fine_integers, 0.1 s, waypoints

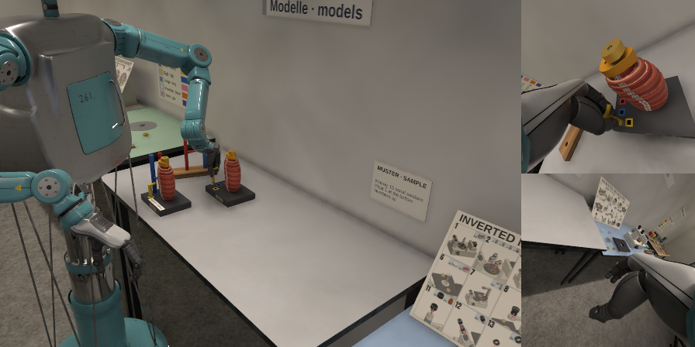R 367 -370 176, 1 0 -100, 100 0 1, 65, tips 15 7 125, 21 87 126, 4 87 125. L 318 347 91, 0 0 -100, -9 -100 0, 4, tips 15 -37 124, 21 -56 125, 3 -55 125. Base. Camera 851 -1048 750, -22 89 -41, 97 25 0
36716,-36991,17600,22134,22187,171,6546,1507,671,12483,2101,8716,12565,418,8718,12533,31795,34692,9101,-31375,1395,32,378,1510,-3691,12426,2077,-5606,12480,346,-5532,12501,0,0,0

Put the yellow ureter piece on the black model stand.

36709,-36980,17509,22099,22127,268,6539,1517,726,12479,2104,8653,12565,415,8698,12530,32699,34795,8621,-31386,1512,-127,0,1480,-4500,12188,2039,-5142,12313,411,-5300,12441,-12,13,-1
